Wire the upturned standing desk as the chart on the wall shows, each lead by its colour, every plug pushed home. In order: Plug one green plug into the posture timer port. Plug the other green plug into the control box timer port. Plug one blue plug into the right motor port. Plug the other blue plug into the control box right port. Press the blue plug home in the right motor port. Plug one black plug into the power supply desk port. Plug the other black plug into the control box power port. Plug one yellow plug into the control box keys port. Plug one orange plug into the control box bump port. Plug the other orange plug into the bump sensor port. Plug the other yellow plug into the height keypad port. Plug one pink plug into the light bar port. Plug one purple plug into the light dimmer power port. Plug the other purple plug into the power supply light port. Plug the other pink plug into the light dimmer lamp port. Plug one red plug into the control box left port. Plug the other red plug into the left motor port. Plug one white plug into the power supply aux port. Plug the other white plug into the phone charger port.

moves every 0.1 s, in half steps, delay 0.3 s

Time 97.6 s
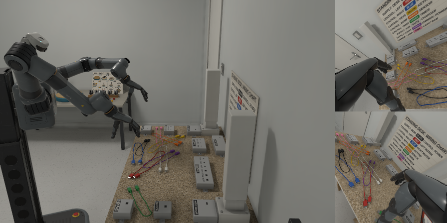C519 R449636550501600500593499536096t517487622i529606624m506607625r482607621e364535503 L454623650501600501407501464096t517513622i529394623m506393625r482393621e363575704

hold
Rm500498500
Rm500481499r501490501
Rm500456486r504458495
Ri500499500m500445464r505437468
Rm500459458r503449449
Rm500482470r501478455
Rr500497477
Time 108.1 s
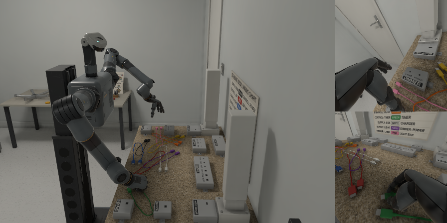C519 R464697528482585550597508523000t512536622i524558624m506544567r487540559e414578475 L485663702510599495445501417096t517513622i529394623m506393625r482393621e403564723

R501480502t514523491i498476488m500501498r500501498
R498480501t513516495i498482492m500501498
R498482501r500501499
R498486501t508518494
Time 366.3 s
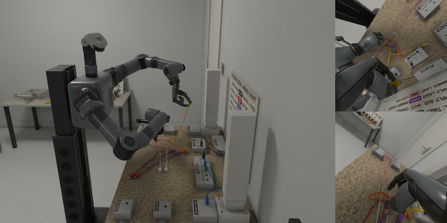C519 R484675621505600504520495598014t517525624i525568625m506543575r487540566e456635512 L531621627581552474557421522004t519468624i525441625m506455563r486457557e458572709

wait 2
Rt500506500i499493500
hold
Rt500506499i499492499
Rt500505499i499492499
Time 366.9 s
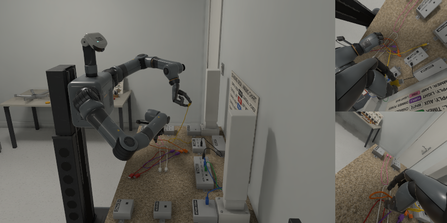C519 R484676621505600504520495598014t517525624i525568625m506543575r487540566e455635512 L531621627581552474557421522004t519468624i525441625m506455563r486457557e458572709

Rt500504500
Ri500495500
Rt500503500i500495500
Rt500504500i500495500
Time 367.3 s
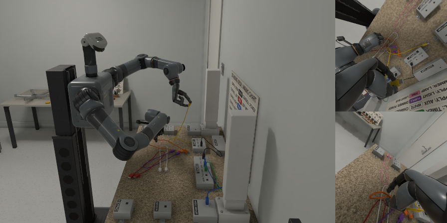C519 R484676621505600504520495598004t517531623i525560625m506543575r487540566e455635512 L531621627581552474557421522004t519468624i525441625m506455563r486457557e458572709

Rt500505500i500495499
Ri500494499 Lt501490497i499510496
Rt500506500
Rt500506499
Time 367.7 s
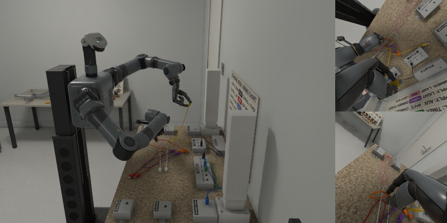C519 R484676621505600504520495598000t517535624i524553625m506543575r487540566e455635512 L531621627581552474557421522004t519468624i525441625m506455563r486457557e458572709

Rt500504499i500497499
Rt500510496i499489496m500500498r500501499
Rt501516494i499484493m500500497r500500497
Rt501519493i498482492m500500497
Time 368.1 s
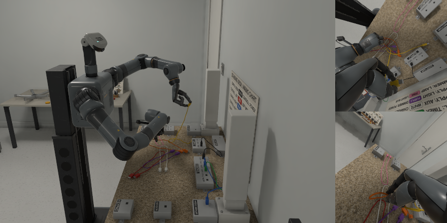C519 R484676621505600504520495598000t517538625i524552625m506543575r487540566e455635512 L531621627581552474557421522003t518468624i525441625m506455563r486457557e458572709

Rm500500497r500500497
Rm500500497r500500497
Rm500500497r500500497
Rm500500497r500500497
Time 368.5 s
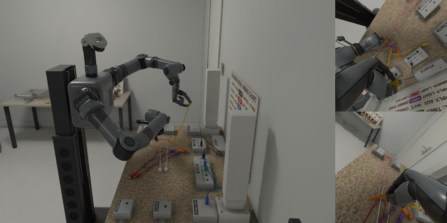C519 R484676621505600504520495598000t517539624i524549625m506544573r487540564e455635512 L531621627581552474557421522003t518468624i525441625m506455563r486457557e458572709

Rm500500497r500500497
Rm500500497
Rm500500497r500501498 Lt504490498
Rm500500497
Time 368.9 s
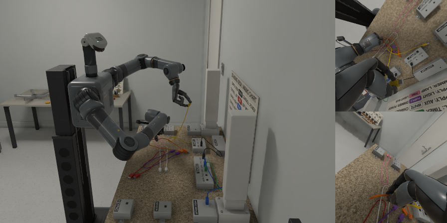C519 R484676621505600504520495598000t516541623i524550625m506544569r487540560e455635512 L531621627581552474557421522003t518468624i525441625m506455563r486457557e458572709

Rm500501498r500501499
Rr500501499
Rr500502499
hold
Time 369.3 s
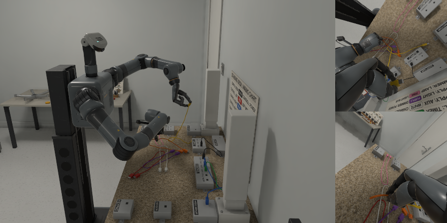C519 R484676621505600504520495598000t516541623i524550625m506544565r487541557e455635512 L531621627581552474557421522004t518468624i525441625m506455563r486457557e458572709

hold
hold
hold
hold
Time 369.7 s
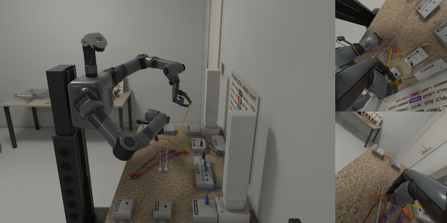C519 R484676621505600504520495598000t516541623i524550625m506545564r486543556e455635512 L531621627581552474557421522004t519468624i525441625m506455563r486457557e458572709

hold
hold
Lt501490497i499510497
hold
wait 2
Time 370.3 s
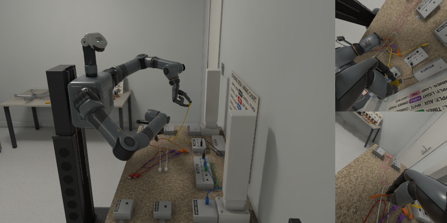C519 R484676621505600504520495598000t516541623i524550625m506545564r486543556e455635512 L531621627581552474557421522004t519468624i525441625m506455563r486457557e458572709

hold
hold
hold
hold
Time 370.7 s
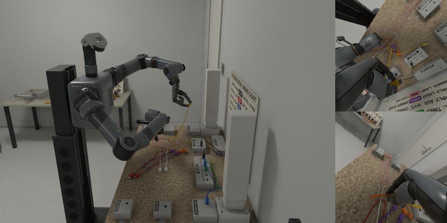C519 R484676621505600504520495598000t516541623i524550625m506545564r486543556e455635512 L531621627581552474557421522003t518468624i525441625m506455563r486457557e458572709

hold
hold
hold
hold
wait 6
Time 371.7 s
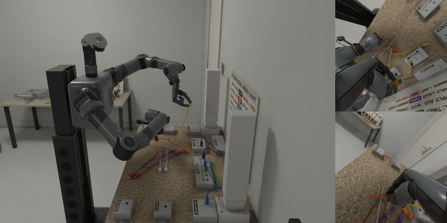C519 R484676621505600504520495598000t516541623i524550625m506545564r486543556e455635512 L531621627581552474557421522003t518468624i525441625m506455563r486457557e458572709

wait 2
R496500501e494508502 L504494499
R493500505500502500500 L510488498498500501500
R488498509500504500500e488520509 L516480496
R487496509500506500500 L519474495499498503500
R483498511500506500500e485522512 L521468492499496503500
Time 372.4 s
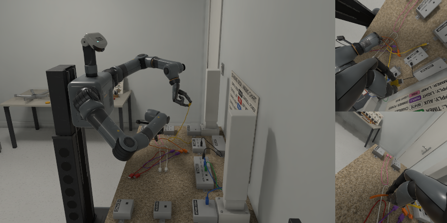C519 R483676622505600504520495598000t516541623i524550625m506545564r486543556e455636512 L531620626581552474557421522003t518468624i525441625m506455563r486457557e459572708

R482498514500506500500e484524515 L521464492496496501500
R480498514500506500500e476534520 L518462491496496501500
R482496514500506500500t503515494e467542526 L516460492496496501500
R482496514500506500500e463544527 L513458491t504491497
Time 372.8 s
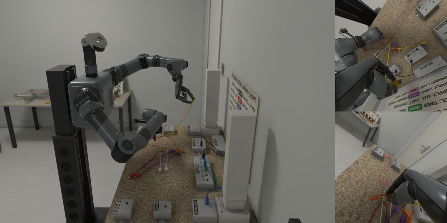C519 R481676624505600503524495597000t516541623i524550625m506545564r486543556e453640514 L535616625581553475558422524003t518468624i525441625m506455563r486457557e461571706

R482496514499506498500e464540529 L513460491498496501500
R482496514499506498500e466536528 L513458489496496501500
R482498514500506500500e466532528 L510458487496496501500
R482498514500506500500e466530528 L509458490496496501500
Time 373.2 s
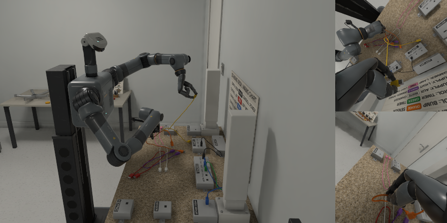C519 R476675627505600503529495596000t516541623i524550625m506545564r486543556e446648519 L539606623581554476559424527003t518468624i525441625m506455563r486457557e463569703

R482496514500506500500e468526529 L506458489497496503500
R483496513500506500500e471522526 L506458489
R485498512500506500500e474518523 L506458489496498501500
R488500509e479514519 L505458490496496501500
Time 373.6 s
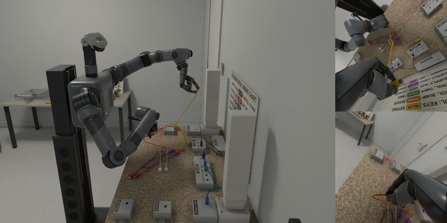C519 R473675630506600503533495594000t516541623i524550625m506545564r486543556e439655525 L541597621581555477559426531004t519468623i525441625m506455563r486457557e465566699

R491500505500502500500 L504458488496496501500
L502462489496496501500
L503466490
L502472493498498501500t503489497i499513495
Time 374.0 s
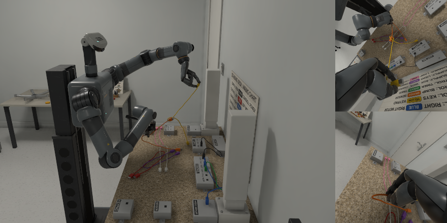C519 R470674632506600503536495593000t516541623i524550625m506545564r486543556e434659530 L542588619580556477560427534004t519468623i525441625m506455563r486457557e467563696

R498500501 L500480494t503487496i499515494
L499488496t504485495i499517493
Lt504483495i498518493
Lt505481494i498520492
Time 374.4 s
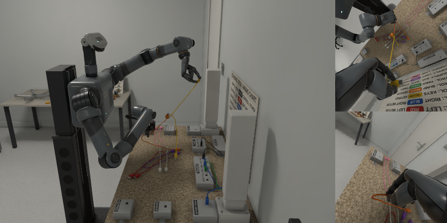C519 R470674632506600503537495593000t516541623i524549625m506545564r486543556e433659531 L542582616580556478560429536003t518468623i525441625m506455563r486457557e468561692

L501500502i498521491
hold
hold
hold
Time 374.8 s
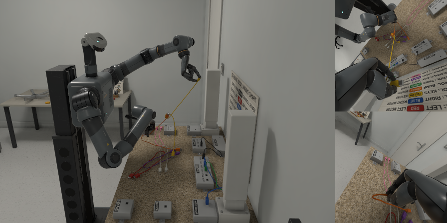C519 R470674632506600503537495593000t516541623i524549625m506545564r486543556e433659531 L542581616580556478560429536002t517467623i525441625m506455563r486457557e468560692

hold
hold
hold
hold
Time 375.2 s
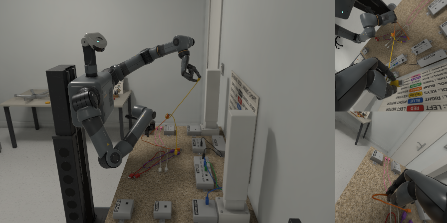C519 R470674632506600503536495593000t516541623i524549625m506545564r486543556e433659531 L542581616580556478560429536002t517467623i525441625m506455563r486457557e468560692

hold
Lt506482494i498520491
Lt506483495i498519492
Lt506488497i499514495r500500499
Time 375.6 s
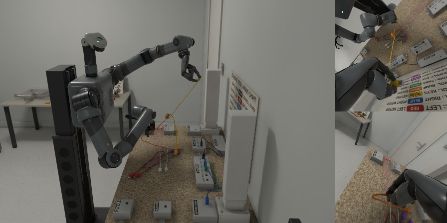C519 R470674632506600503536495593000t516541623i524549625m506545564r486543556e433659531 L542581616580556478560429536002t517467623i525441625m506455563r486457557e468560692

Lt506486496i499515494
Lt506484495i499517493
Lt505482494i498520491
Lt505480493i498521490
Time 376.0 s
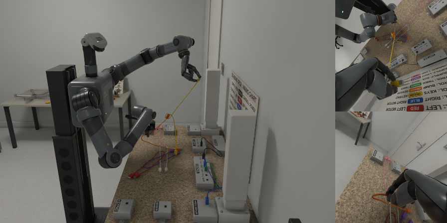C519 R470674632506600503537495593000t516541623i524549625m506545564r486543556e433659531 L542581616580556478560429536003t518468624i525441625m506455563r486457556e468560692

hold
hold
Li498520491
hold
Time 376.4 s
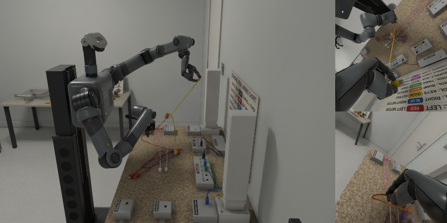C519 R470674632506600503537495593000t516541623i524549625m506545564r486543556e433659531 L542581616580556478560429536003t518468624i525442625m506455563r486457556e468560692

hold
hold
hold
hold
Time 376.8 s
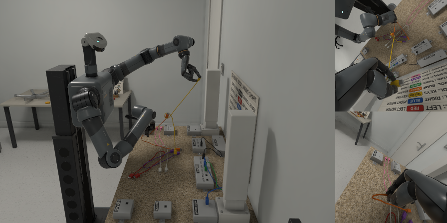C519 R470674632506600503537495593000t516541623i524549625m506545564r486543556e433659531 L542581616580556478560429536003t518468624i525442625m506455563r486457556e468560692

hold
hold
Lt505482494i499519492
Lt504484495i498517493
